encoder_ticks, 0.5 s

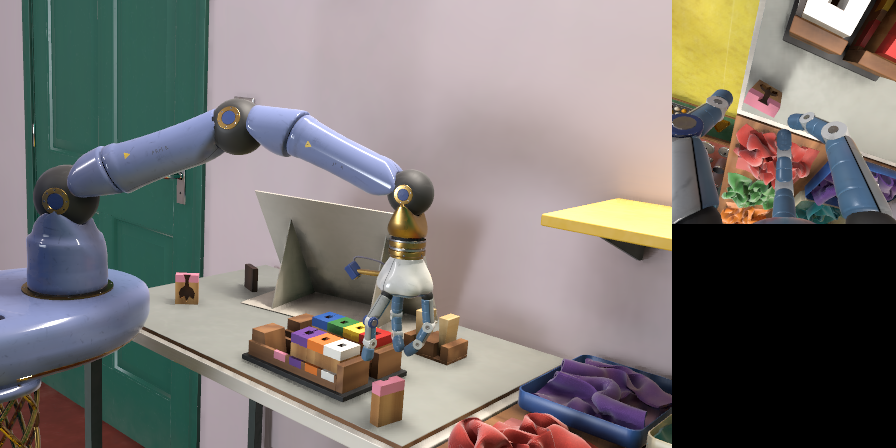R joints 50 60 -27 55 22 69 -64, 340 -553 129, -3 -4 -100, 99 -16 -3, 49, tips 0 -71 147, 11 7 147, -11 7 147. Torso joints 574. Base. Camera -636 -1270 574, 73 65 -20, 67 -74 6
2616,2725,1737,2675,2302,2831,1324,49,0,-71,147,11,7,147,-11,7,147,574,0,0,2048

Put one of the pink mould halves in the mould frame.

2633,2756,1743,2645,2306,2821,1323,49,0,-71,147,11,7,147,-11,7,147,574,0,0,2048
